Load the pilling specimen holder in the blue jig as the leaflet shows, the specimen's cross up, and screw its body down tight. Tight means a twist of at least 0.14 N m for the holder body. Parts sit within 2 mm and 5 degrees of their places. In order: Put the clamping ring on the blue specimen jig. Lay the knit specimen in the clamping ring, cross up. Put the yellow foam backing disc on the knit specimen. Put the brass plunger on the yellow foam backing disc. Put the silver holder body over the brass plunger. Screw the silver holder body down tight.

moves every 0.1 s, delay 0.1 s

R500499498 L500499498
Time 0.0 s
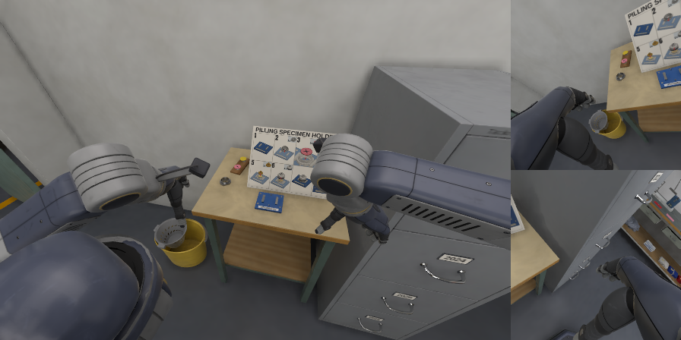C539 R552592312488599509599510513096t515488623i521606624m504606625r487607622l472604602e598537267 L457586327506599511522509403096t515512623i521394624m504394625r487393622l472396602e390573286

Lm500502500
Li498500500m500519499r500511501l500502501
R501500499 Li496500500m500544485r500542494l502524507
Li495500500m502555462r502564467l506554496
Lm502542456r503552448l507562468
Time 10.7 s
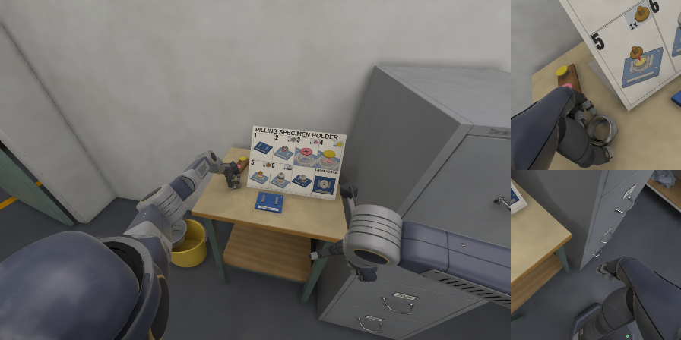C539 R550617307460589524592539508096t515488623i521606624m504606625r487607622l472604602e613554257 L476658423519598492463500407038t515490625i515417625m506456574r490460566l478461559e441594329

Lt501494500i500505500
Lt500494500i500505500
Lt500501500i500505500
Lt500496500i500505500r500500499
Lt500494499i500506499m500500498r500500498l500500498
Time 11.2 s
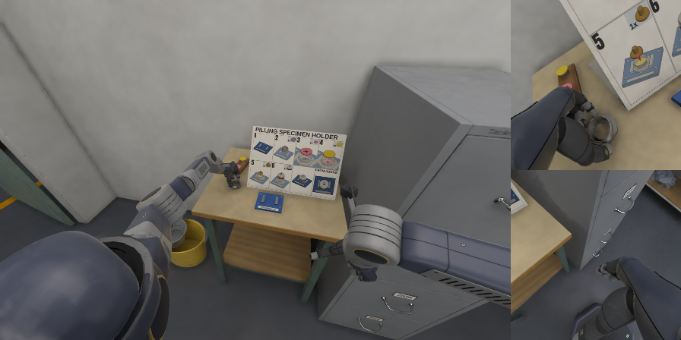C539 R550617307460589524592539508096t515488623i521606624m504606625r487607622l472604602e613554257 L476658423519598492463500407032t515486625i515422625m506456574r490460566l478461559e441594329

Lt500491499i501507499m500500497r500500497
Lt500490499i501509499m500500497r500500497l501500497
Lt500490499i501508499m500500497r500500497
L500500498500501500500t500489499i500510499m500500497r500500497l501499498
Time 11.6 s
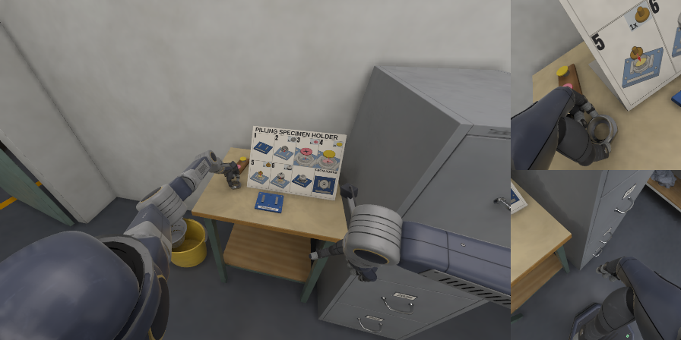C539 R550617307460589524592539508096t515488623i521606624m504606625r487607622l472604602e613554257 L476658423519598492463500407027t515483624i516426625m506456571r490460563l478461557e441594329

Lt501487498i501512498m500500497l500500498
Lt500486498i501513498m500500497r500499497l500500498
L500499498t501484497i502515497m500500497l500500498
L500491497500499500500
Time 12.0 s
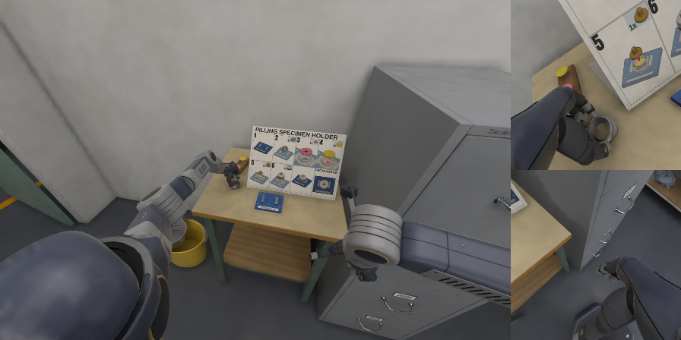C539 R550617307460589524592539508096t515488623i521606624m504606625r487607622l472604602e613554257 L476658423519598492462500407026t515482624i515426625m506456568r490460560l479460554e441594329

L500483496t501483497i502516497m500500497r500499498l500499498
L501481492500498499500e482495496
L503483486499497499500e480498493
L504485481499496499500i501517496m500499499r499499498l500499499e478502489
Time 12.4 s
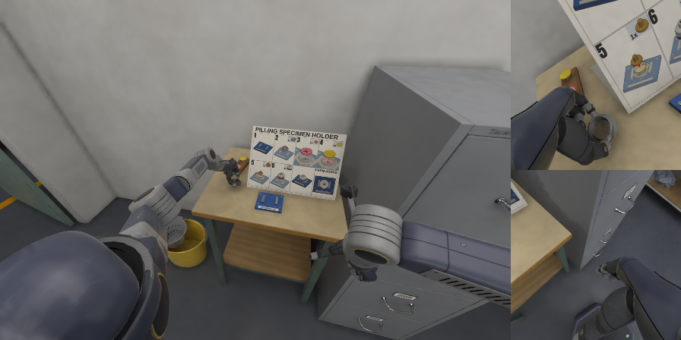C539 R550617307460589524592539508096t515488623i521606624m504606625r487607622l472604602e613554256 L476653422520598492464500407025t516481624i516426626m506456564r490459558l478459552e436593327

L505487479500496499500e478503487
L505489479500497499500e480502488
L505491481500497499500
L503495488
